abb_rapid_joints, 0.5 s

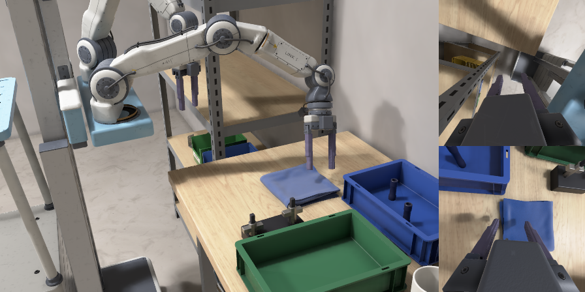R joints 19 65 60 -30 62 88, 776 -470 65, -19 -41 -89, -98 5 18, 58. L joints -54 22 110 5 47 -15, 501 -145 184, -5 -3 -100, -92 -40 6, 40. Torso joints 808. Camera 178 -1421 699, 28 85 -45, 94 -34 -6
T_ROB_R: MoveAbsJ [18.9,64.5,59.8,-30.4,62.3,87.6], vmax, fine, tool0;
T_ROB_R: g_MoveTo 57.5;
T_ROB_L: MoveAbsJ [-54.1,22.5,110.2,4.6,47.4,-15.4], vmax, fine, tool0;
T_ROB_L: g_MoveTo 40.3;
Set_torso [807.8];

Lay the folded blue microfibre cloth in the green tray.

T_ROB_R: MoveAbsJ [18.9,71.6,54.3,-30.9,62.9,88.7], vmax, fine, tool0;
T_ROB_L: MoveAbsJ [-49.7,13.7,124.1,5.1,42.4,-12.2], vmax, fine, tool0;
